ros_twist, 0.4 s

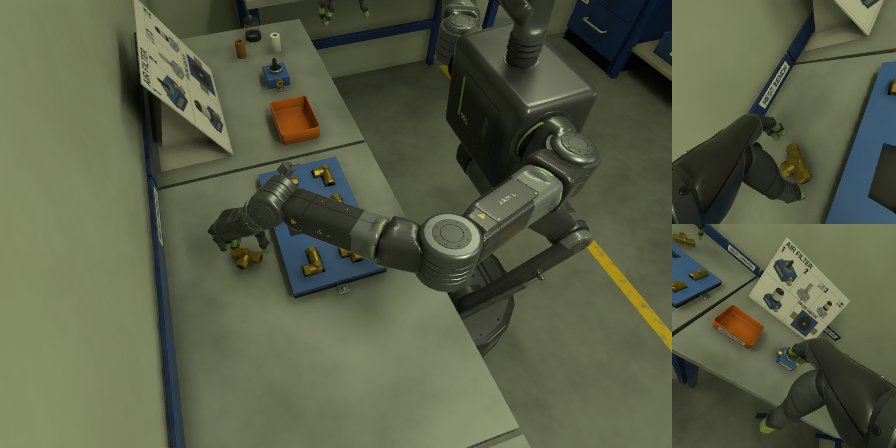R 256 -460 224, 0 0 -100, 100 0 0, 96, tips 15 -12 123, 21 106 124, 4 106 125, -13 107 122, -28 104 102. L 654 86 58, -1 0 -100, -83 55 1, 82, tips 15 2 125, 24 -95 125, 6 -95 125, -10 -40 66, -22 -39 59. Camera 610 658 835, -17 -58 -80, -96 28 -1

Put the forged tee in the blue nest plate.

right_twist: {linear: {x: 0.001, y: -0.001, z: -0.001}, angular: {x: 0.00, y: 0.00, z: 0.00}}
right_gripper: {position: 0.096}
right_thumb: {thumb_x: 0.000, thumb_y: 0.000, thumb_z: 0.000}
right_index: {index_x: 0.000, index_y: 0.000, index_z: 0.000}
right_middle: {middle_x: 0.000, middle_y: 0.000, middle_z: 0.000}
right_ring: {ring_x: 0.000, ring_y: 0.000, ring_z: 0.000}
right_little: {little_x: 0.000, little_y: 0.000, little_z: 0.000}
left_twist: {linear: {x: 0.001, y: -0.001, z: -0.009}, angular: {x: 0.00, y: 0.00, z: 0.00}}
left_gripper: {position: 0.082}
left_thumb: {thumb_x: 0.000, thumb_y: 0.000, thumb_z: 0.000}
left_index: {index_x: 0.000, index_y: 0.000, index_z: 0.000}
left_middle: {middle_x: 0.000, middle_y: 0.000, middle_z: 0.000}
left_ring: {ring_x: 0.000, ring_y: 0.000, ring_z: 0.000}
left_little: {little_x: 0.000, little_y: 0.000, little_z: 0.000}
